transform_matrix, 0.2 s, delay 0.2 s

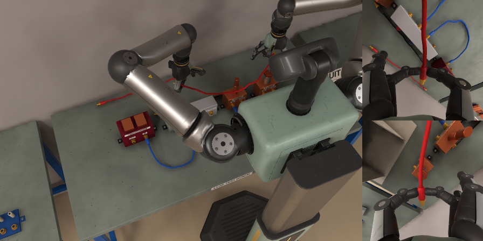R 483 -222 266, 2 -3 -100, 70 71 0, 8, tips 0 -16 128, 23 78 145, 0 10 130, -23 78 145. L 491 199 266, 2 3 -100, -73 68 0, 7, tips 0 15 128, 23 -79 145, 0 -10 129, -23 -89 140. Base. Camera -351 479 1372, 52 -16 -84, -36 -93 -4
right matrix: -0.710 0.704 0.023 0.483 0.704 0.710 -0.026 -0.222 -0.035 -0.002 -0.999 0.266; gripper: 0.008; thumb: 0.000 -0.016 0.128; index: 0.023 0.078 0.145; middle: 0.000 0.010 0.130; ring: -0.023 0.078 0.145
left matrix: -0.680 -0.733 0.020 0.491 -0.733 0.680 0.026 0.199 -0.033 0.003 -0.999 0.266; gripper: 0.007; thumb: 0.000 0.015 0.128; index: 0.023 -0.079 0.145; middle: 0.000 -0.010 0.129; ring: -0.023 -0.089 0.140
base: 0.000 0.000 0.000

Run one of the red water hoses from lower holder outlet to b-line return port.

right matrix: -0.857 0.515 0.029 0.464 0.515 0.857 -0.018 -0.242 -0.034 -0.001 -0.999 0.251; gripper: 0.000; thumb: 0.000 -0.003 0.121; index: 0.023 0.079 0.144; middle: 0.000 -0.009 0.118; ring: -0.023 0.079 0.145
left matrix: -0.821 -0.570 0.024 0.460 -0.570 0.822 0.015 0.158 -0.029 -0.002 -1.000 0.250; gripper: 0.000; thumb: 0.000 0.003 0.121; middle: 0.000 0.010 0.116
